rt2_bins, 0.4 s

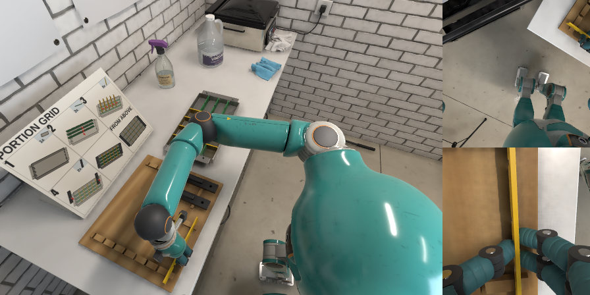R 458 36 35, -9 3 -100, -95 29 9, 0, tips 0 -8 145, 12 7 146, -12 7 146. L 367 236 355, 0 0 -100, 19 -98 0, 126, tips 0 75 145, 12 -74 147, -12 -74 147. Base. Camera 332 183 730, 5 -62 -79, -99 -10 2

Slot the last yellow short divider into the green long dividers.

0 128 128 147 128 128 128 255 128 128 128 128 128 128 128 128 128 128 128 128 128 128 128 0 128 128 128 128 128 128 128 128 128 128 128 128
